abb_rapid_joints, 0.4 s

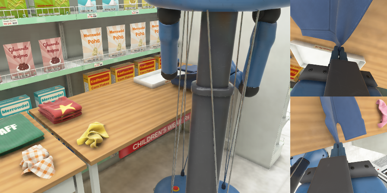R joints -44 -2 134 -16 -108 -23, 388 -2 987, 46 7 -88, 77 -53 36, 5. L joints 2 16 96 0 -103 -127, 562 235 894, 18 1 -98, -81 57 -14, 8. Torso joints 700. Base. Camera -1135 83 1454, 90 19 -40, 20 -98 -1
T_ROB_R: MoveAbsJ [-43.8,-2.2,133.9,-16.4,-107.5,-23.1], vmax, fine, tool0;
T_ROB_R: g_MoveTo 4.7;
T_ROB_L: MoveAbsJ [2.1,16.1,96.4,-0.2,-102.5,-126.8], vmax, fine, tool0;
T_ROB_L: g_MoveTo 8.0;
Set_torso [699.5];
Set_base [0.0,0.0,0.0];

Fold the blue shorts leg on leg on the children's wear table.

T_ROB_R: MoveAbsJ [-43.6,-2.2,133.9,-16.2,-107.5,-23.3], vmax, fine, tool0;
T_ROB_R: g_MoveTo 6.4;
T_ROB_L: MoveAbsJ [2.0,16.3,96.1,-0.3,-102.4,-126.7], vmax, fine, tool0;
T_ROB_L: g_MoveTo 6.6;
Set_base [40.0,-28.0,-0.1];
